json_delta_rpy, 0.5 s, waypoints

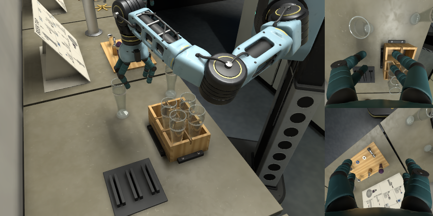R 559 -54 1083, 0 0 -100, 0 100 0, 112, tips 19 -66 131, 19 66 131, -19 66 131, -19 -66 131. L 488 312 1000, -2 -1 -100, -83 -56 2, 54, tips 19 35 131, 19 -35 131, -19 -34 130, -19 35 131. Camera 265 959 1486, 16 -73 -67, -98 -21 0

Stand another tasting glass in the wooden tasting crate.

{"right": {"position": {"x": -0.2, "y": -0.5, "z": 0.1}, "rotation": {"roll": 0.1, "pitch": 0.1, "yaw": -0.1}, "index": {"index_x": 0.0, "index_y": -0.1, "index_z": 0.0}}, "left": {"position": {"x": 74.8, "y": -33.9, "z": -15.5}, "rotation": {"roll": 0.4, "pitch": -0.8, "yaw": -0.1}, "thumb": {"thumb_x": 0.0, "thumb_y": -0.3, "thumb_z": -0.3}, "index": {"index_x": 0.0, "index_y": -0.3, "index_z": 0.0}, "middle": {"middle_x": 0.0, "middle_y": -1.0, "middle_z": 1.0}, "ring": {"ring_x": 0.0, "ring_y": 0.1, "ring_z": 0.2}}}
